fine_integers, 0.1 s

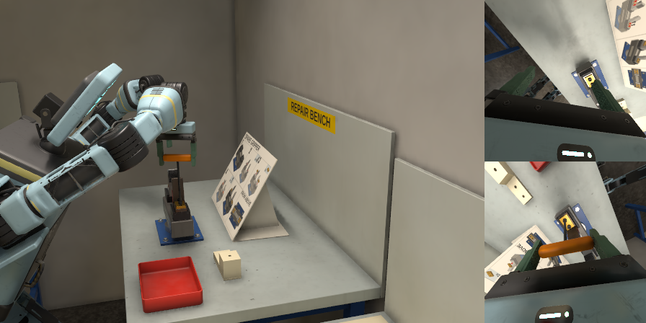R 473 67 1136, 0 0 -100, -98 21 0, 89. L 382 372 1126, 1 0 -100, 82 -57 0, 110. Base. Camera 560 -1385 1546, 7 96 -28, 100 -8 -2
47306,6744,113590,-19766,24415,41,8932,38199,37238,112638,27860,14494,99,11000,0,0,0

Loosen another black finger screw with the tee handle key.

47305,6735,113490,-25272,18534,93,7940,38218,37232,112604,27863,14494,90,11000,-5,-2,0
